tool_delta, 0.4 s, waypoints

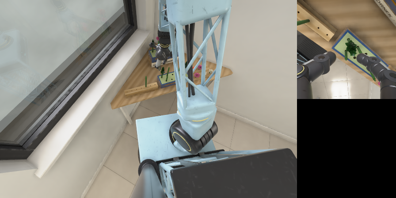R 97 667 588, 2 100 4, 56 -4 83, 40, tips 0 -33 176, 30 125 157, 0 31 178, -30 123 159. Camera 1667, 0 90 43, 100 0 0

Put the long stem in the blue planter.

R528428470496498529486t500506500i500500500m500492500r500502498
